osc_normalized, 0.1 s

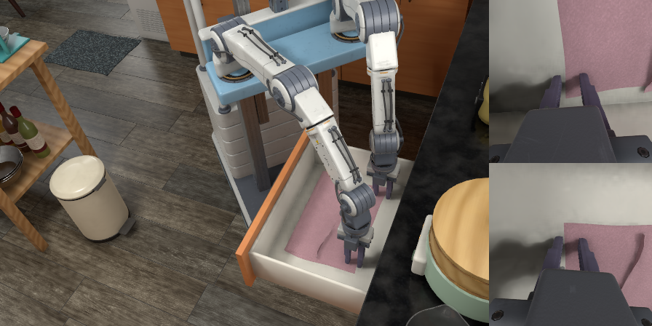R 847 -92 715, 6 -6 -100, -71 -70 0, 21. L 680 80 715, -6 6 -100, -71 -70 0, 25. Camera 1457 -400 1889, -67 9 -74, 31 94 -16

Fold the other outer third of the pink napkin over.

[-0.007, -0.006, 0.000, 0.000, 0.000, 0.000, 0.58, -0.006, -0.007, 0.000, 0.000, 0.000, 0.000, 0.50]
